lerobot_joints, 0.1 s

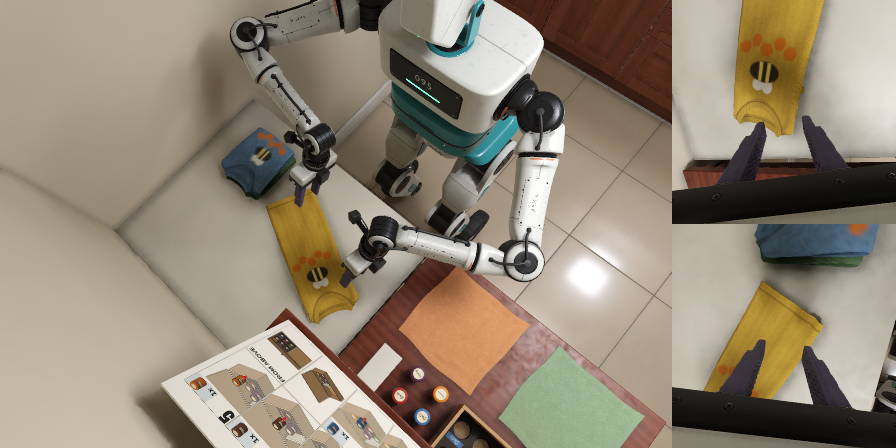R joints 92 35 -106 117 66 -79 -3, 457 -142 97, 31 -8 -95, -95 0 -31, 54. L joints 64 35 -70 102 56 -82 -33, 538 115 99, 34 -13 -93, -93 6 -35, 54. Torso joints 348. Base. Camera 677 375 1348, -16 -30 -94, -69 72 -11
{"right_j1.pos": 92.2, "right_j2.pos": 35.3, "right_j3.pos": -106.2, "right_j4.pos": 116.6, "right_j5.pos": 65.6, "right_j6.pos": -78.7, "right_j7.pos": -3.2, "right_grip.pos": 42, "left_j1.pos": 64.1, "left_j2.pos": 34.6, "left_j3.pos": -69.9, "left_j4.pos": 101.6, "left_j5.pos": 55.9, "left_j6.pos": -82.2, "left_j7.pos": -32.8, "left_grip.pos": 42, "t1.pos": 347.8, "forward.pos": 0.0, "left.pos": 0.0, "turn_left.pos": 0.0}

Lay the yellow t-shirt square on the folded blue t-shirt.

{"right_j1.pos": 93.1, "right_j2.pos": 33.1, "right_j3.pos": -106.9, "right_j4.pos": 110.8, "right_j5.pos": 69.1, "right_j6.pos": -75.5, "right_j7.pos": -14.8, "right_grip.pos": 42, "left_j1.pos": 63.6, "left_j2.pos": 31.9, "left_j3.pos": -69.6, "left_j4.pos": 100.9, "left_j5.pos": 54.6, "left_j6.pos": -84.3, "left_j7.pos": -25.0, "left_grip.pos": 42, "t1.pos": 347.4, "forward.pos": 0.0, "left.pos": 0.0, "turn_left.pos": 0.0}
